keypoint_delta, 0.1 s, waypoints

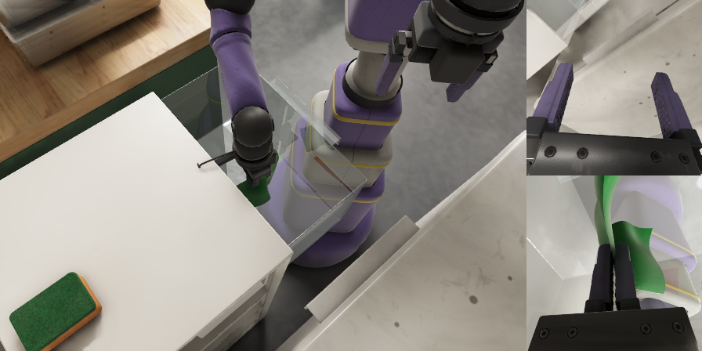R 10 694 328, 2 100 -4, -50 4 87, 2. L 185 329 271, 0 100 0, 100 0 -8, 68. Camera 1464, 4 90 44, 100 -5 0

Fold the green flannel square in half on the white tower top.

R469520530500500504504500496 L500501500500499499500499499
